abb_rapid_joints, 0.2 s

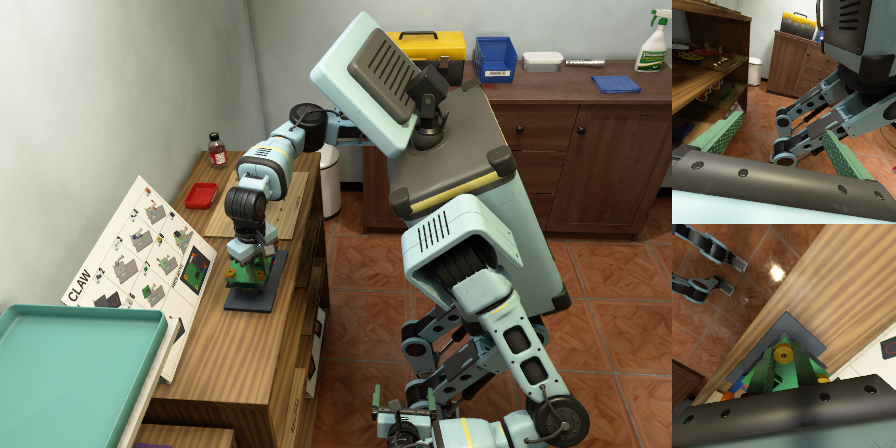R joints 126 -6 -98 69 102 -85 114, 504 95 956, 0 0 -100, 66 75 0, 25. L joints -16 32 20 109 -70 96 -107, 166 287 753, -8 -96 -27, -100 8 1, 110. Torso joints 406. Base. Camera 260 990 1839, 5 -77 -63, -100 -2 -4
T_ROB_R: MoveAbsJ [125.7,-5.6,-98.2,69.1,101.7,-85.0,114.5], vmax, fine, tool0;
T_ROB_R: g_MoveTo 24.8;
T_ROB_L: MoveAbsJ [-15.7,32.1,20.0,108.9,-69.7,96.1,-107.4], vmax, fine, tool0;
T_ROB_L: g_MoveTo 110.0;
Set_torso [406.0];
Set_base [0.0,0.0,0.0];

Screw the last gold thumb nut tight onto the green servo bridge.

T_ROB_R: MoveAbsJ [125.7,-5.7,-98.2,68.8,101.7,-85.0,114.8], vmax, fine, tool0;
T_ROB_R: g_MoveTo 39.8;
